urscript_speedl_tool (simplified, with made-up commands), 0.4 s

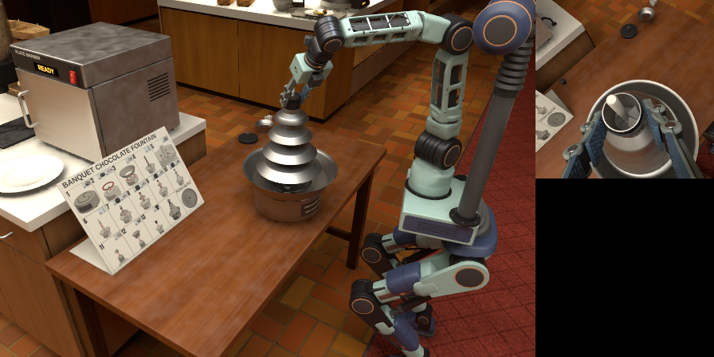R 85 516 1244, -25 82 51, 90 0 44, 49. Base. Camera 923, 1 54 84, 100 -1 0

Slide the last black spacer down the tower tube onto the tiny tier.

speedl(in_tool([0.000, 0.000, 0.000, 0.00, 0.00, 0.00]), a=5)
rq_move(126)
set_base([0.000, 0.000, 0.000])
